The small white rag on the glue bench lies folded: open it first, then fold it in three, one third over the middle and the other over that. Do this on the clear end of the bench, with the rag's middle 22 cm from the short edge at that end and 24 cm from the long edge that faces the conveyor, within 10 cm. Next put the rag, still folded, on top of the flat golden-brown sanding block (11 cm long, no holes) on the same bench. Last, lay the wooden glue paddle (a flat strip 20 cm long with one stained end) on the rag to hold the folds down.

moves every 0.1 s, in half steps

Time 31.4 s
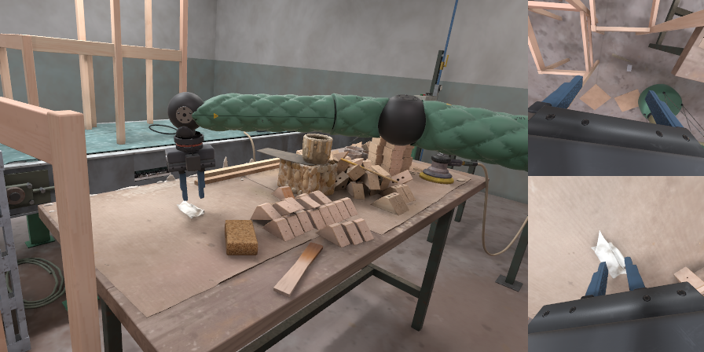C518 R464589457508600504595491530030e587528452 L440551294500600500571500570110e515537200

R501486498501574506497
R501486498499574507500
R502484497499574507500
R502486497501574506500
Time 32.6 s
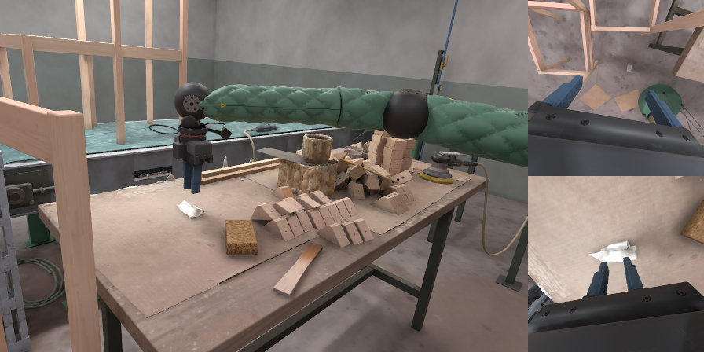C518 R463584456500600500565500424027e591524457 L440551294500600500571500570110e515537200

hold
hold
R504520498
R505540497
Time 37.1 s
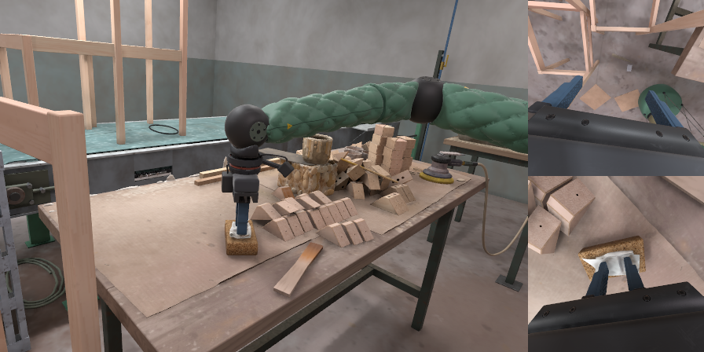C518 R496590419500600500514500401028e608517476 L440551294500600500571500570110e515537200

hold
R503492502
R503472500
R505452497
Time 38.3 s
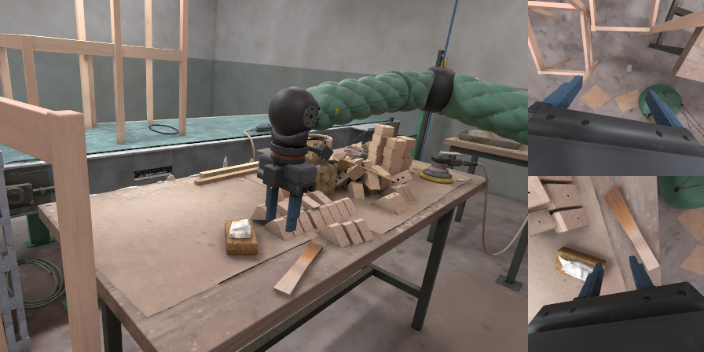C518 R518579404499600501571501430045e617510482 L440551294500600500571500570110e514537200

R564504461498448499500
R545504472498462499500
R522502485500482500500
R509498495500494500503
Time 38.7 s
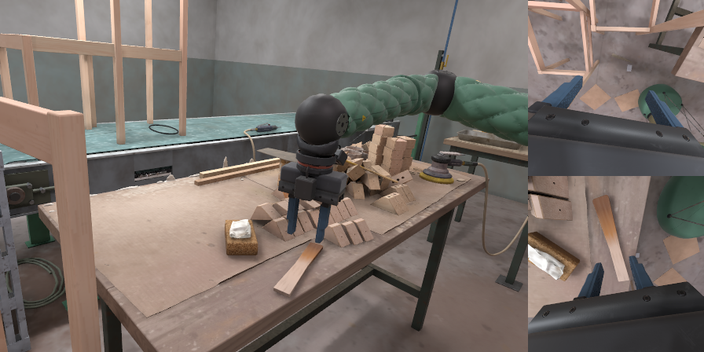C518 R527580398499600500588501453045e619512484 L440551294500600500571500570110e515537200

hold
hold
hold
hold
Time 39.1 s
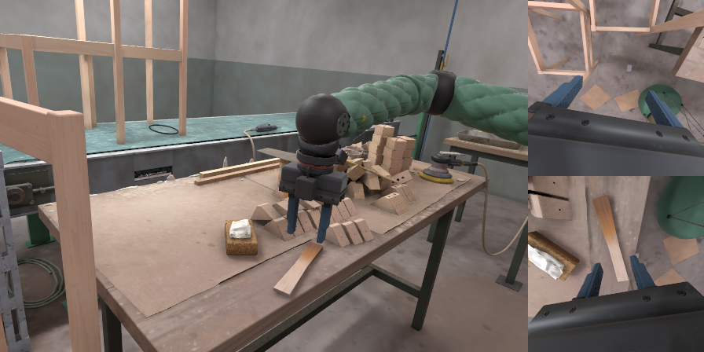C518 R528580398500600500588500453048e619512484 L440551294500600500571500570110e515537200

R503526502500498500500
R502554507
R504564508501498498497
R505558507
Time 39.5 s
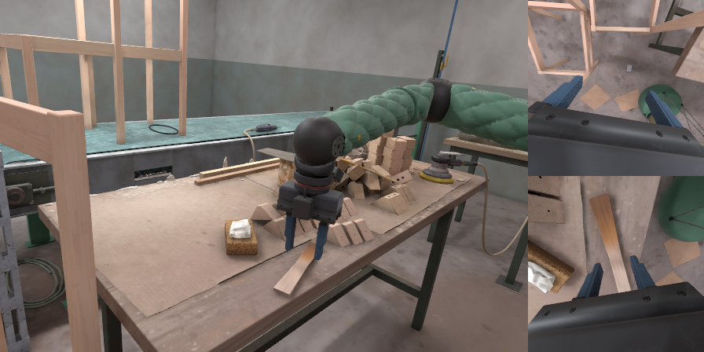C518 R528591399500600500589500454046e618517485 L440551294500600500571500570110e515537200

R503546502500498500500
R503534502
R503518500
R503504500
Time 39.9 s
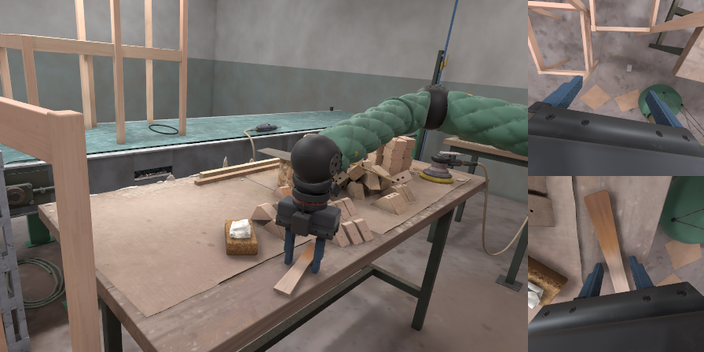C518 R528598399500600500589500455045e618522485 L440551294500600500571500570110e515537200

hold
R503498500500500500467
hold
hold
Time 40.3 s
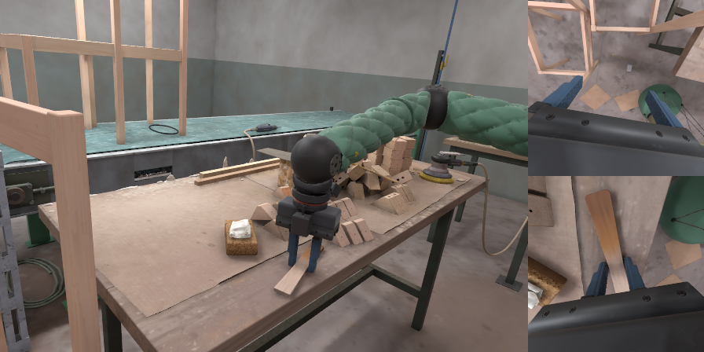C518 R528598399501600500589500455030e618522485 L440551294500600500571500570110e515537200

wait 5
R502496501
R500486500
R501472498
R503456500
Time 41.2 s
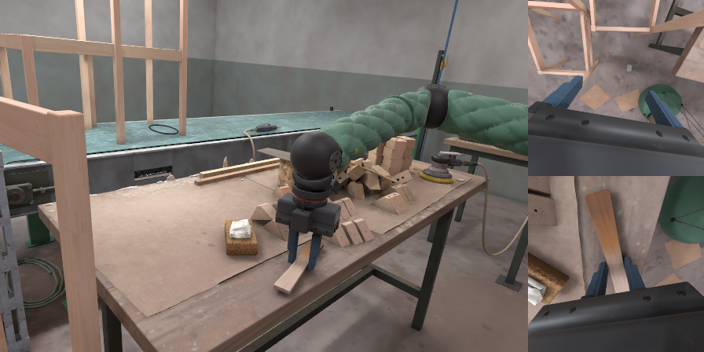C518 R528595399501600500589500455030e618521485 L440551294500600500571500570110e515537200

R503444500
R503446500
R503460500e500484497
R502476501e498490496
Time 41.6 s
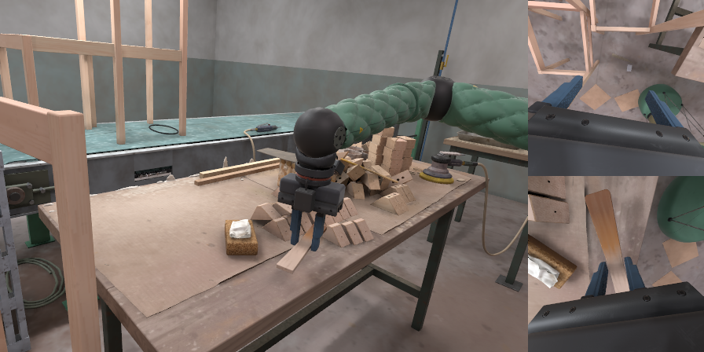C518 R528585399500600500589500455030e619515485 L440551294500600500571500570110e515537200

hold
hold
hold
R489472507
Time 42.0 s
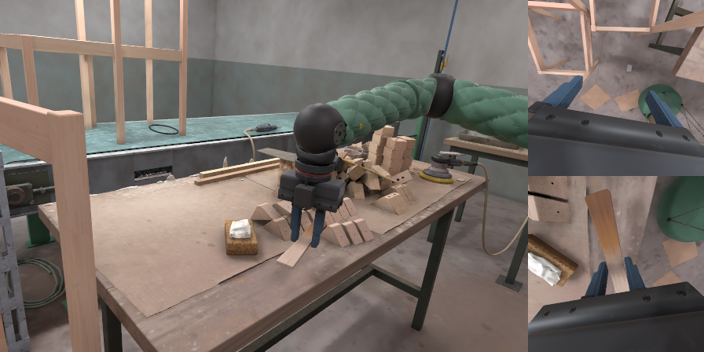C518 R528584399501600500589500455030e619514485 L440551294500600500571500570110e514537200

R472452519500496500500
R443458536500476500500
R418476552499454502500
R402492560499440502500
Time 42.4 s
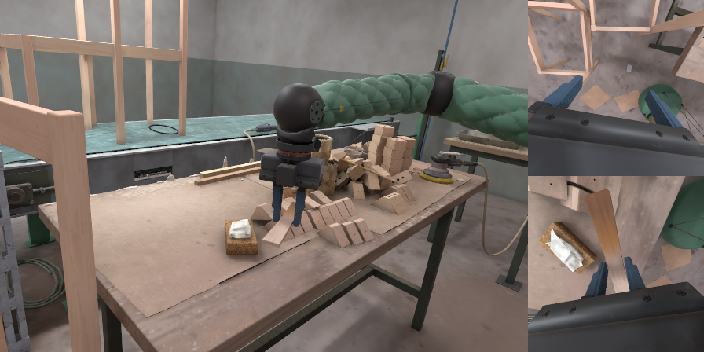C518 R516577407501600500596499471030e617513482 L440551294500600500571500570110e514537200

R402502563500438503500
R415516553500444503500
R438526540500458503500
R467536522503476502500
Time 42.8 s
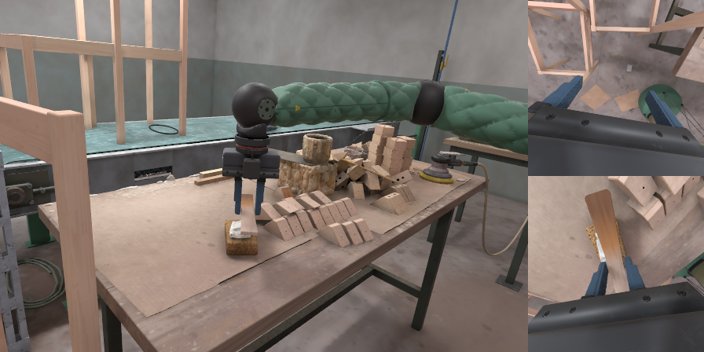C518 R498580418500600499599500511030e610519478 L440551294500600500571500570110e514537200

R490544510
R502538501
R503528500499500502500e489522494
R503512500
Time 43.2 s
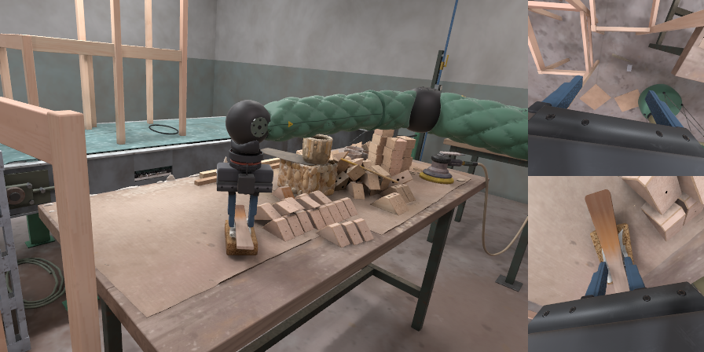C518 R496588420500600500599500514030e609523477 L440551294500600500571500570110e515537200

R503504500
hold
hold
R503496500500500500516
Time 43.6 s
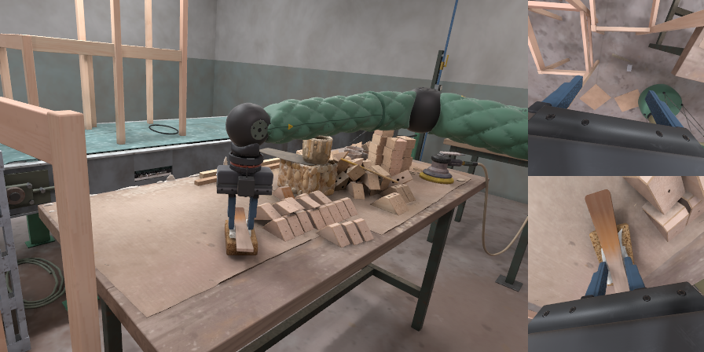C518 R496589419499600500599501514030e609523477 L440551294500600500571500570110e515537200

hold
hold
hold
R503494500
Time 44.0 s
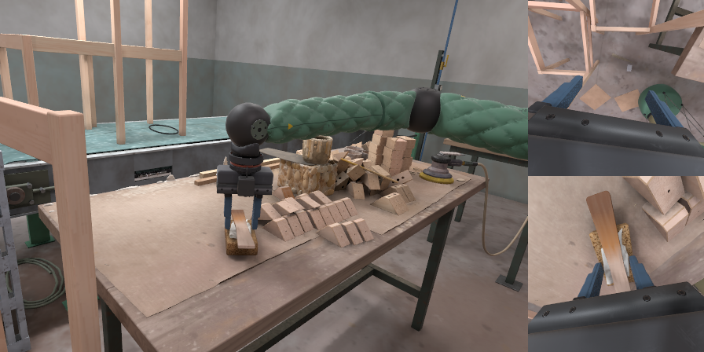C518 R496589419500600500599500514046e609523477 L440551294500600500571500570110e515537200

R503474500
R503450500500500500505
R514428498
R525414497500500500513
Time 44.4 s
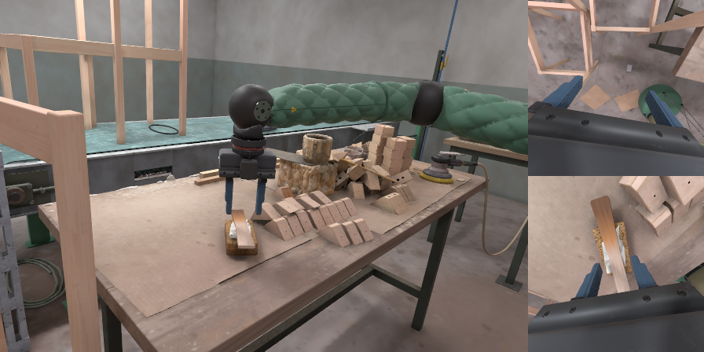C518 R498578419500600500599500514061e610519478 L440551294500600500571500570110e515537200

R543408494
R555410492500500500506
R551426494
R537448496
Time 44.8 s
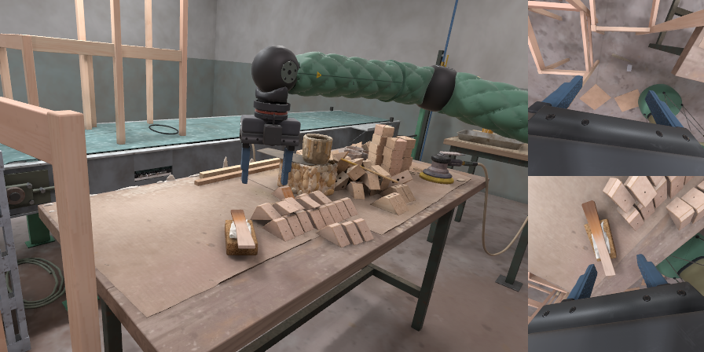C518 R507561418499600500599501514070e617509481 L440551294500600500571500570110e515537200

R518472496
hold
hold
R504498501
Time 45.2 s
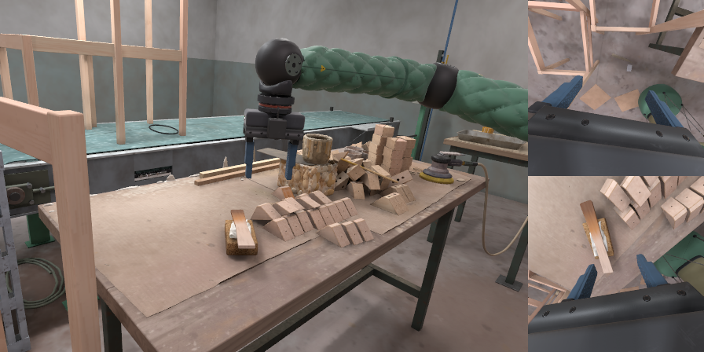C518 R508559417500600500599500515070e618508482 L440551294500600500571500570110e515537200

hold
hold
hold
hold
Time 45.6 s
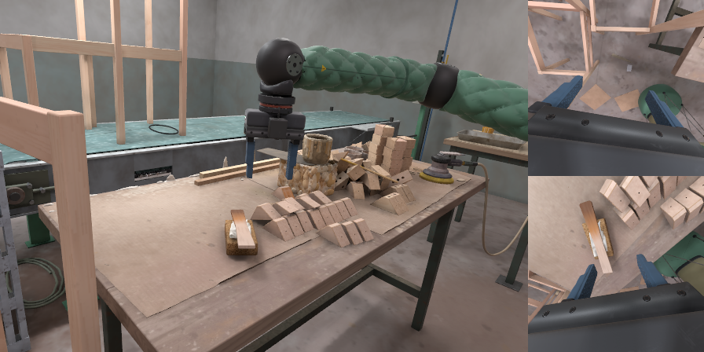C518 R509559418500600500599500514070e618508482 L440551294500600500571500570110e515537200

hold
hold
hold
hold
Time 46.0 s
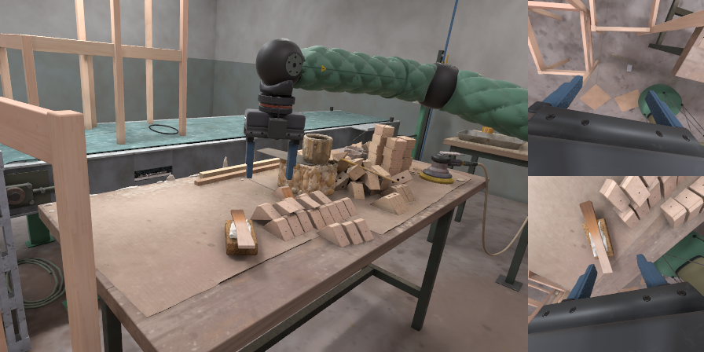C518 R509559418500600500599500514070e618508482 L440551294500600500571500570110e515537200

done
